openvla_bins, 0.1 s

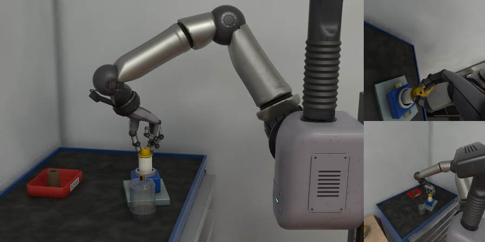R -89 64 1362, -1 97 26, 84 -13 52, 16, tips 14 25 104, 20 54 105, 4 54 105, -9 36 47. Base. Camera 532, 0 -97 -25

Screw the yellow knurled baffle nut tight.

128 128 128 128 127 127 7 127 118 132 128 133 130 128 132 130 128 128 128 128 128 128
